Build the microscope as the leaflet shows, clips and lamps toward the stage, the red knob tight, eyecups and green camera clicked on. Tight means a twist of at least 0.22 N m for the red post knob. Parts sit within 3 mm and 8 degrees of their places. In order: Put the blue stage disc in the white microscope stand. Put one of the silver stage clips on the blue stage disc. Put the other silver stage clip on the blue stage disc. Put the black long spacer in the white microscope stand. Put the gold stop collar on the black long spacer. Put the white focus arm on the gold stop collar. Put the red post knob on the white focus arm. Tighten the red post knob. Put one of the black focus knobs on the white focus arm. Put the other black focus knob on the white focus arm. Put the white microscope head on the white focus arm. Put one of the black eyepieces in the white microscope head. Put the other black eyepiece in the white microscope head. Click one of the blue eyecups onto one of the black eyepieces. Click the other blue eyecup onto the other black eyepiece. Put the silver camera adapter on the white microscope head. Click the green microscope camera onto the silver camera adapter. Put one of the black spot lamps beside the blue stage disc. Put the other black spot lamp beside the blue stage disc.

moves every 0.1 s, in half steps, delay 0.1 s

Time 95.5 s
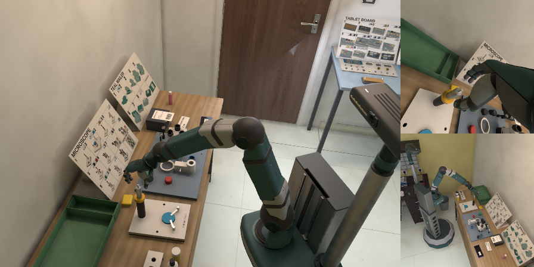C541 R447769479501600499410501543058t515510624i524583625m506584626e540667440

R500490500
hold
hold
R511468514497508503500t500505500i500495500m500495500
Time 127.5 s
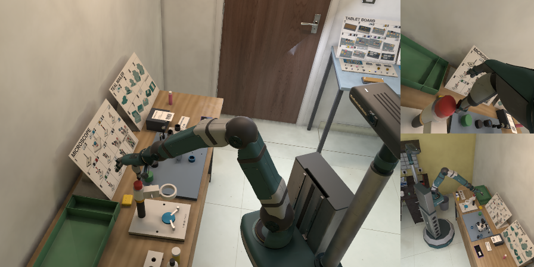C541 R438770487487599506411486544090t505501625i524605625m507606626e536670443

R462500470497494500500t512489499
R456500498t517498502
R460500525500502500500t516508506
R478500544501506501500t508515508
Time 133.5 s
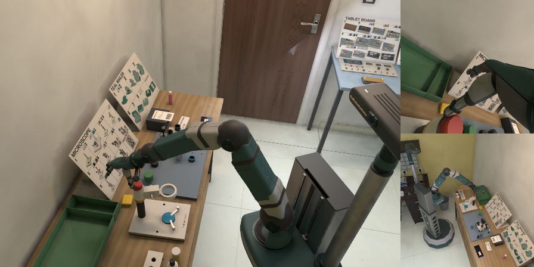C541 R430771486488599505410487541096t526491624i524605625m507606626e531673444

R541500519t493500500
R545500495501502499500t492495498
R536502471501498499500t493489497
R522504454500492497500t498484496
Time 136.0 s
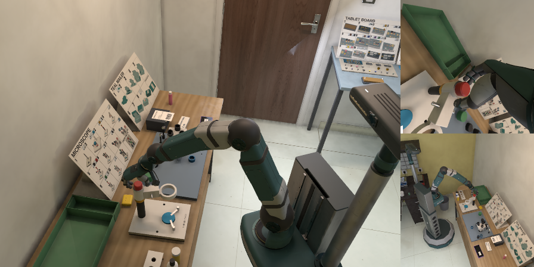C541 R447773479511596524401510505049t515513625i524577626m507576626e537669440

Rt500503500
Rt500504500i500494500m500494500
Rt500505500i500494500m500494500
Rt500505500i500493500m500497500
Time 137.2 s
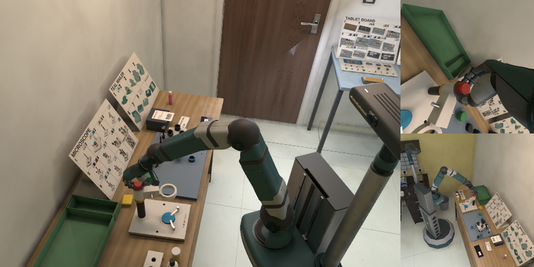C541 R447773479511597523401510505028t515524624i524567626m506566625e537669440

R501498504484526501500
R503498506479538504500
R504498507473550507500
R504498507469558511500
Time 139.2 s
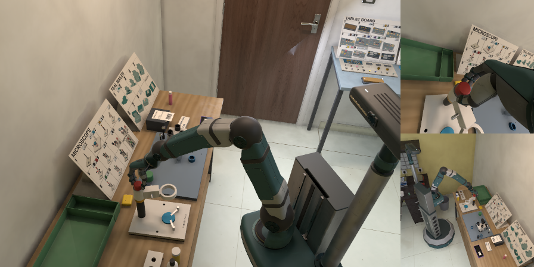C541 R448773479497598481424510564035t514520625i525570626m506570625e539668441

R496500493531436481500t501498500i499506499m500506500
R494500491536432485500i499500500m500501500
R497500491533440491500t501501500
R499500493527452493500
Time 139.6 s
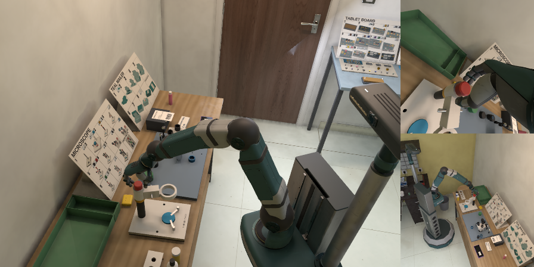C541 R447773479512599508404510525045t514517625i524577625m506577625e537669441

R500500494518468496500
R500500497511482497500
R500500500506492500500
hold
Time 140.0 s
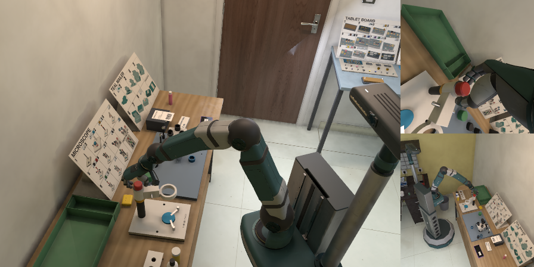C541 R447773479511596524401510505044t515517625i524576626m506577625e538669440

R501500499500500500500
hold
R499500499
hold
Rt500505500i500494500m500495500
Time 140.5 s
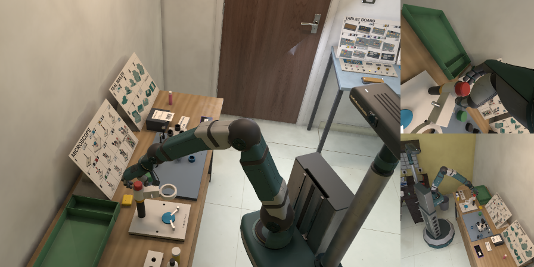C541 R447773479511596524401510505044t515517625i524576626m506577625e538669440

hold
Rt500505500i500494500m500495500
Rt500505500i500494500m500495500
Rt500504500i500494500m500495500
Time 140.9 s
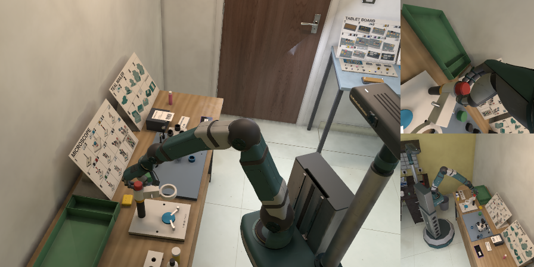C541 R447773479511597524401510505034t515522625i524570626m506571625e537669440

Rt500500499i500499499m500495500
R501500501497504500500t500506499i499496499m500499500
R501500501494508500500t501516497i499491498m500495498
R500500503487518501500t502525493i498486497m500490496
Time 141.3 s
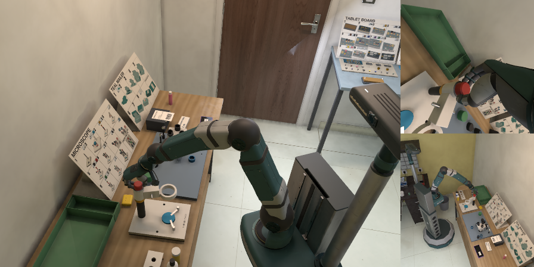C541 R447773479512597522401510507031t515523624i524569626m506569626e537669440

R500500506480532503500t502519495i499488497m500491497
R501498507474546505500t503519495
R503498509470556509500t504522494i498488497m499491497
R504498507469560514500t505525492i497487496m499489496
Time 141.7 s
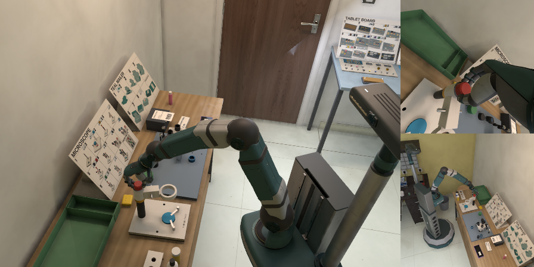C541 R447773479512599503406510532028t513524624i525567626m507568625e537669441

R504498507471558517500t506526492
R506498506476550515500
R506498506480540514500
R504500504486528511500
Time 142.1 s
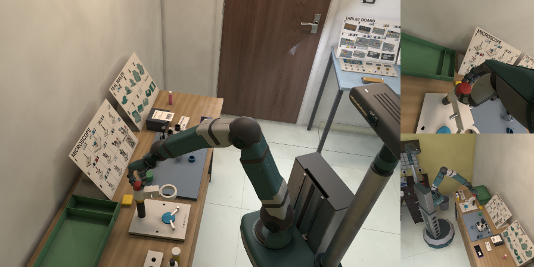C541 R447773479497598481424510565027t512525624i524567626m506568624e538669441

R503500503493518507500
R503498503496510504500
hold
Rt508525492i498487496
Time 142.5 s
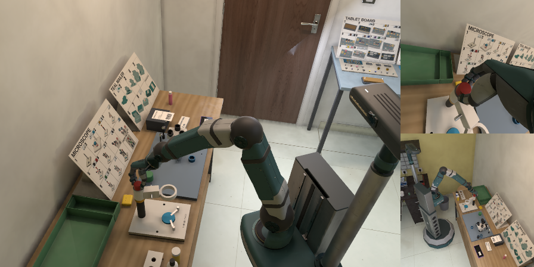C541 R447773479489597476432510573027t512525624i524567626m506568624e539668441

hold
hold
R501498501500498497500t504513497i499493498m500494499
R501498501501496496500t499500500i499500500m500499500
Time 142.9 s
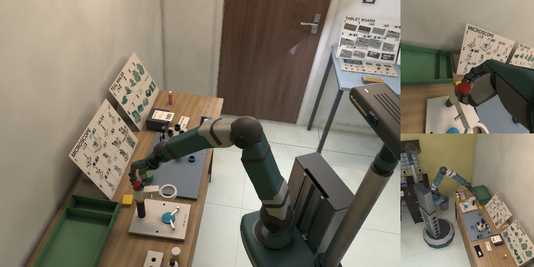C541 R447773479489597476432510572027t513525624i524567626m506568624e539668441

R500498500504490496500t499498500i500502500m500502500
R499498499509482492500t499496500i499504500m500504500
R497498497517464486500t500493499i500509499m500509500
R494500494526446481500t502494500i499509500m500508501
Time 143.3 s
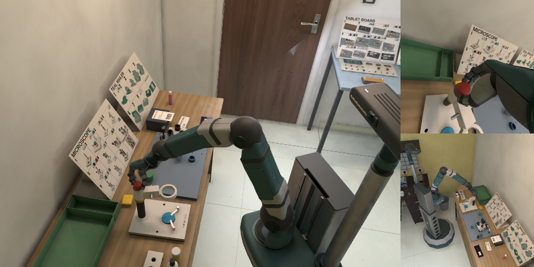C541 R448772479497598481424510565035t512521624i524571626m506571624e539668441

R494500491531436481500t502497500i500505500m500503501
R497500491534432484500t502500500
R500500492531440489500i500499500
R499500493527452493500
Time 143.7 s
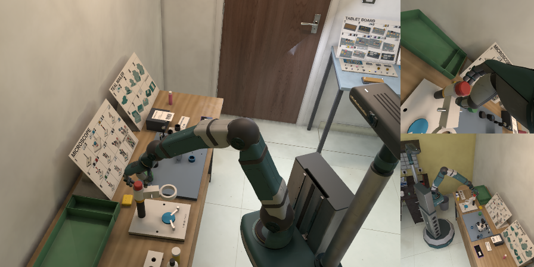C541 R448773479513599508404511525045t514517624i524577626m506576625e537669441

R500500494520468497500
R500502497511482500500
R499500499506492500500
hold
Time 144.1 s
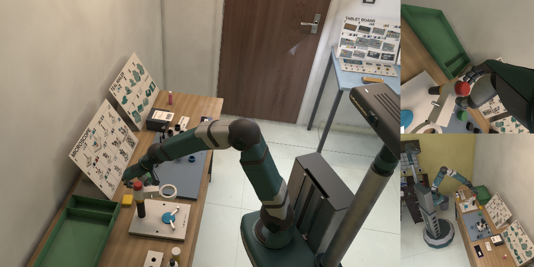C541 R447773479511597524401510505044t515517624i524577626m506576625e538669440

hold
R501500499
Rt500504501i500494500m500495500
hold
Rt500504500i500494500m500495500
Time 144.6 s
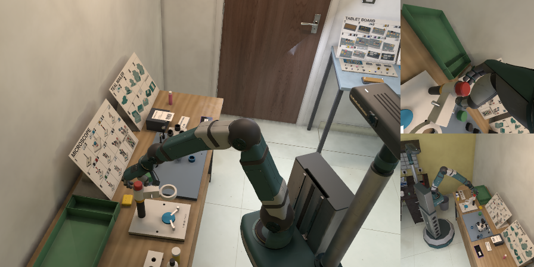C541 R447773479511597524401510505042t515518624i524575626m506575625e538669440

Rt500506500i500494500m500495500
Rt500506500i500494500m500495500
Rt500505500i500499500m500499500
Rt501509498i499494498m500496498
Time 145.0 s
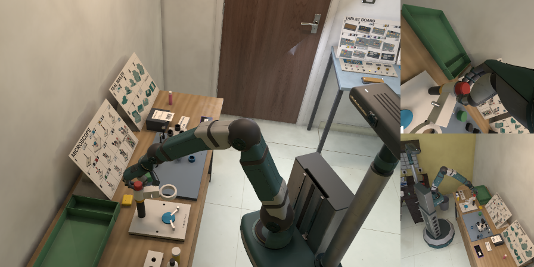C541 R447772479511597524401510505031t515523625i524569626m506569626e538669440

Rt502518495i498489497m500491497
Rt502526491i498484495m499487494
R500500500497506500500i498485496m499487495
R500500503492514500500t502526491i498484495m500486495
R499498504484526501500i498484496
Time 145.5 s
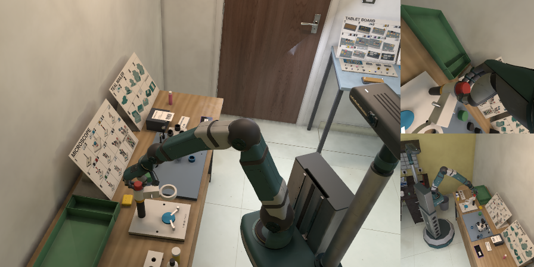C541 R447773479512597521401510508028t515525624i524568625m506568625e538669440

R500498506477538505500
R503498509472550508500
R504498510469558511500
R506498509469560514500t508527492i497487496
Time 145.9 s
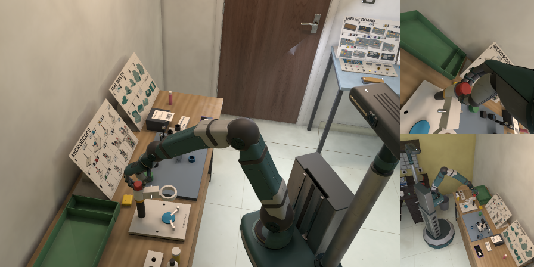C541 R447773479509600496410510542027t510525624i525566626m507568625e537669441

R507498507473556515500
R507500507479546515500t512527492m498486496
R507500507484534512500t515526492
R506500506489524508500
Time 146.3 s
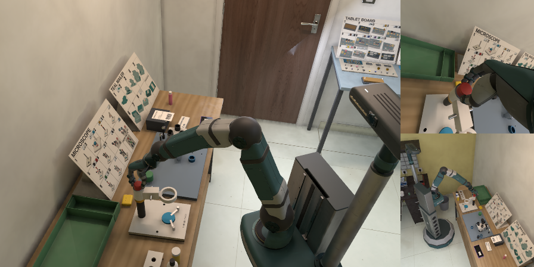C541 R447773479495598480426510566026t508526624i525566626m507569625e539668441

R504500504493514504500
R504500504497508503500t515527491
hold
R503498503
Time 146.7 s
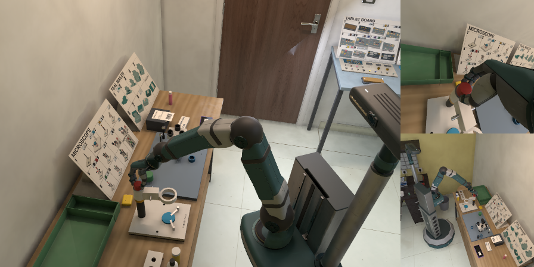C541 R447773479489597476432510572026t509526624i525566626m506569625e539668441

Rt516526491i497486495m499485495
hold
Rt517526491
R504498504
R506498506t511525491i497488496m500484494
Rt496523492i498488497m500485495
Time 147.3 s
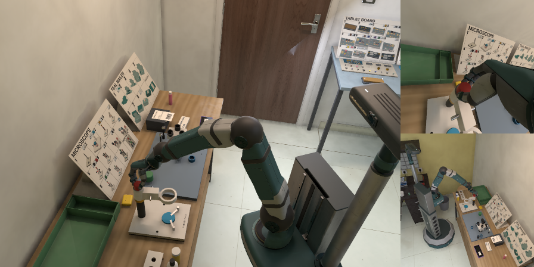C541 R447773479489597477432510572022t521529624i524563625m505568625e540668441

Rt494522493
R506498506
hold
R506498506t497517495i498492498m500491497
R506498506500498497500t499505499i499498499m500498499
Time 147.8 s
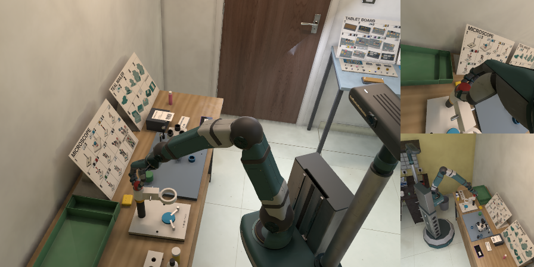C541 R447773479489597477432510573022t523528624i525564625m505567626e540668441

R504498504501494496500t500500499i500501500m500502500
R504498504504488493500t499498499i500503499m500504500
R503498503510478490500t497496500i499507500m500506500
R499498499519462485500t493492500i500510499m500509500
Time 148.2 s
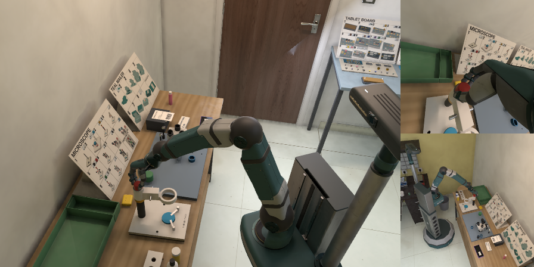C541 R448772480493597478429510569030t525524624i525568626m505569626e539668441

R494500494527444482500t491492500i499509500m501505500
R494502491533434482500t493495500i499504500
R496500490534434484500t497499500i499500500
R500500492531442489500t499501500
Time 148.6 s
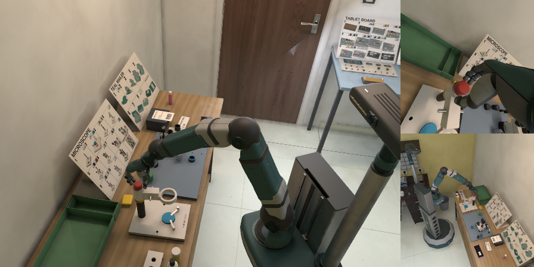C541 R448772480510600498409510540046t516516624i524578626m506577626e538669441

R499500493526454495500i500499500
R500500494517470497500
R500500497510484499500
hold
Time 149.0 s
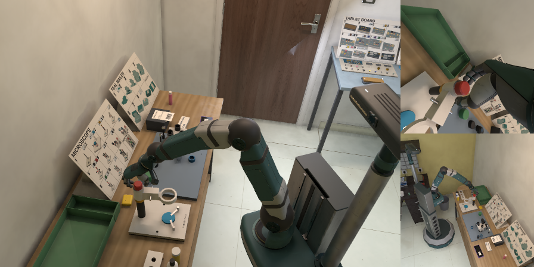C541 R448772479512597522401511508045t515517624i524577625m506576626e538669440

hold
R500500500500500500500
hold
Rt500505500i500495500m500494499
hold
Ri500495500m500494500
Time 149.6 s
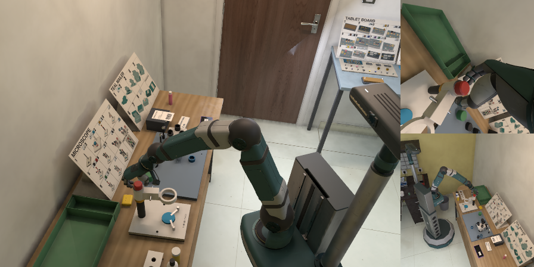C541 R448772479511596524401510505039t515519624i524574625m506573625e538669440

Rt500504500i500495500m500495500
Rt500504500i500499500m500495500
R501500499t500504500m500498500
Rt500501500i500497500
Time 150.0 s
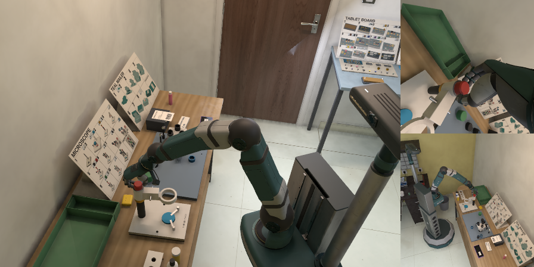C541 R447772479511596524401510505032t515523624i524571626m506568626e538669440

Rt500510498i499492499m500494498
Rt501517495i498488497m500490496
Rt502520494i498487496m500488495
R503500500499502499500t502522493i498487496m500488495
R501500501494506500500t502523492i498486496
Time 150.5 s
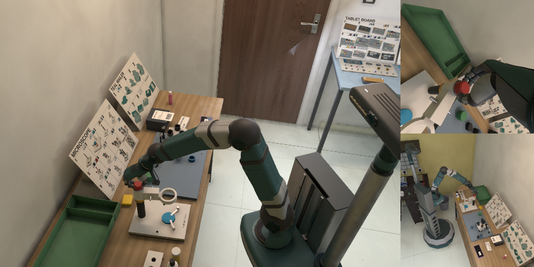C541 R448772479511597524401510505028t515526624i524570625m506567625e538669440

R501500501490516501500t502523493
R501498504483528503500
R501498507476540504500
R503498509470552509500
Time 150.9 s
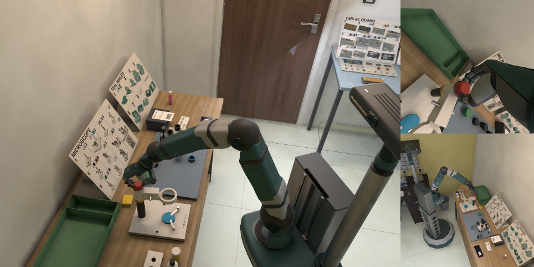C541 R447772479513598512403510520028t512526624i524569625m507568625e537669440

R506498509469560514500t508524493m499487496
R506500509470560515500
R507500507473554515500t513523493i498489497m498486495
R508500509479544515500t516523493
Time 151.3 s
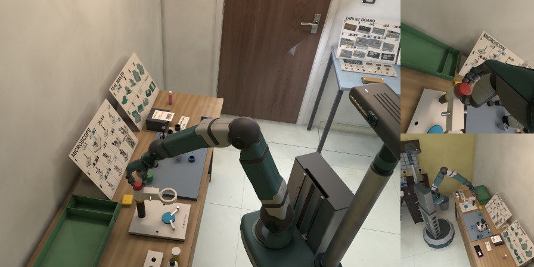C541 R447772479502599486418510556026t505527623i524567625m507568625e538669441

R507500507484532512500
R506500506491522508500t520522493
R504500504494514506500
Rt522522494i497488497
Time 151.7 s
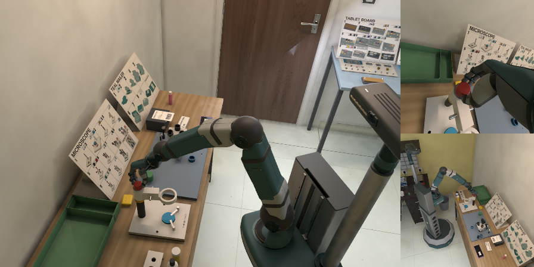C541 R448772479490597477431510572024t504529622i525568625m506568625e540668441

hold
Rt522521493i497487496
hold
Rt512515497i498491498m500492497
R501498501t503503500i500498500m500498500
Rt500499500i500502500m500502500
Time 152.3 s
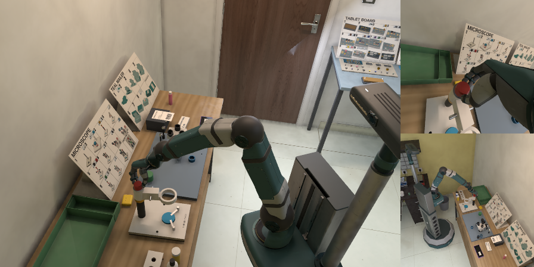C541 R448772480489597476432510572024t506528622i524569625m506567625e540668441

R503496503t501496500i500503500m500504500
R503490503t503492501i500506500m500506500
R501474504500502500500t507483501i500514500m500514500
R501464504t507487501i500510500m500510500
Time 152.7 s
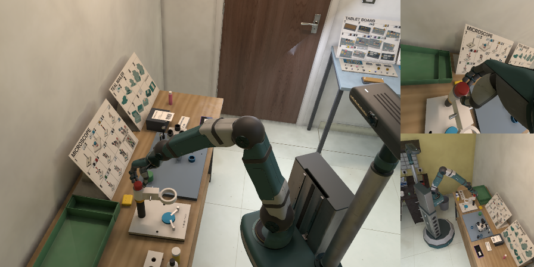C541 R448771480489597476432510573036t507522623i524574626m506573625e541668441

R501470501t506493501i500505500
R500480500i500499500m501501500
Rt502500501
hold
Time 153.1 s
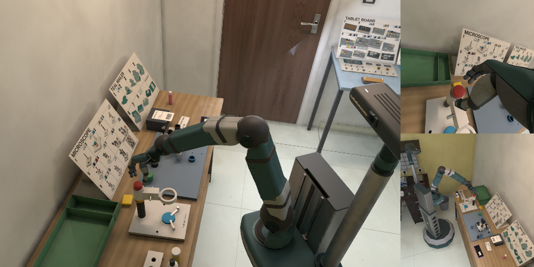C541 R448765480489597476433510573054t514512624i524581626m506581625e543666440

Rt501500500
R500498500
R500490503t501501500m500499500
R500466517501498499500
R502448540506498497500
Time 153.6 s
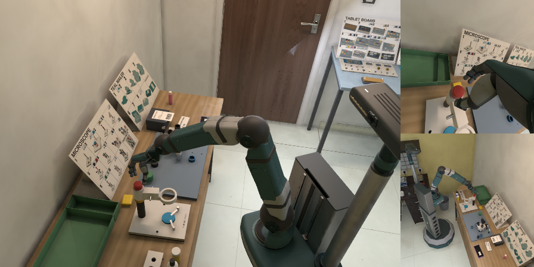C541 R448764481489597476433510573054t515512625i524581626m507581625e544666440

R505452574510496493500
R506472601513494490500
R507504616514492489500
R509534619514490489500
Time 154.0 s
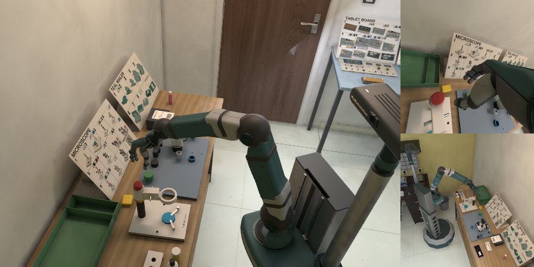C541 R449755495494598483431509572052t515513625i524581626m507580625e544667443

R510558613516490490500
R511572606514490492500
R513578602516490493500
R513582599516490493500
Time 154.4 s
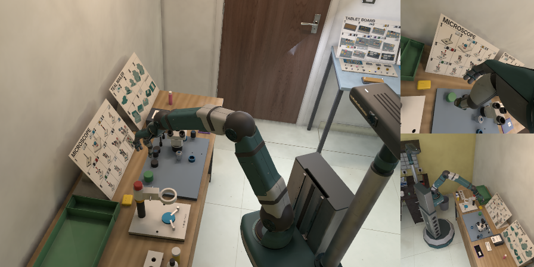C541 R451766520503600493426507567052t515513625i524581626m507580625e535675456

R511584598517490495500
R511588595517490495500
R511592586517490495500
R509592575516490496500
